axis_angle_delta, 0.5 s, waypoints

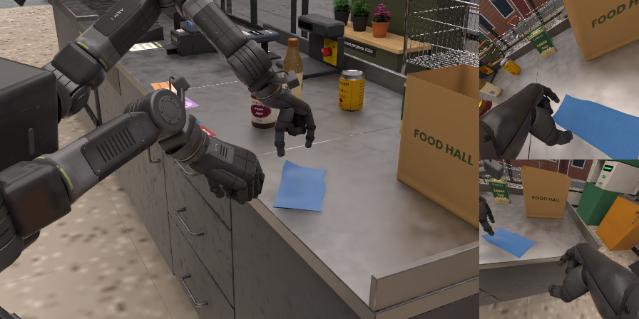R 511 78 117, -10 41 -91, 97 25 0, 27, tips 15 18 125, 15 76 125, 6 44 74, -10 40 66, -21 39 59. L 529 383 80, 7 -10 -99, -50 -86 5, 44, tips 15 -6 124, 15 -87 125, 7 -44 74, -10 -40 66, -22 -39 59. Camera 828 -712 568, -33 85 -42, 93 36 -2

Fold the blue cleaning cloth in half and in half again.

right position: 0.0 0.1 0.0; rotation: -0.63 0.71 0.30 0.2; gripper: 2.7; thumb: 0.0 0.0 0.0; index: 0.0 0.0 0.0; middle: 0.0 0.0 -0.1; ring: 0.0 0.0 0.0; little: 0.1 0.0 0.0
left position: 1.8 -2.1 -1.6; rotation: 0.12 0.13 0.98 25.7; gripper: 4.4; thumb: 0.0 0.0 0.0; index: 0.0 0.0 0.0; middle: 0.0 0.0 0.0; ring: 0.0 0.0 0.0; little: 0.0 -0.1 0.0
